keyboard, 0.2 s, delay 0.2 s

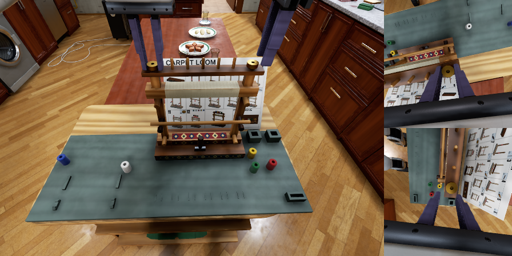R 180 214 426, -3 100 0, 4 0 100, 38. L -101 236 425, 0 100 0, -100 0 5, 29. Base. Head 0 49. Camera 612, 0 75 66, 100 0 0

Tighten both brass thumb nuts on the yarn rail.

R> d25 f35 s12 q3 j3 z7 L> x4
